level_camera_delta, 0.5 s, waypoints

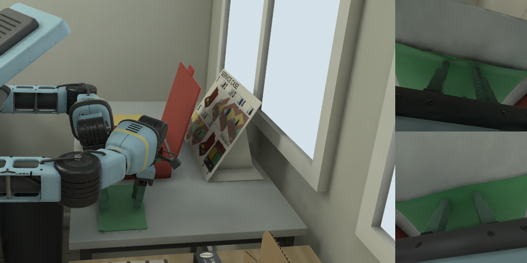R -123 672 1202, -16 99 -3, 21 1 -98, 44. L -209 672 1184, 15 99 3, -21 0 98, 43. Base. Camera 1533, 3 36 93, 100 -7 0

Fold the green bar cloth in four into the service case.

R500509500 L500509500 B500500500
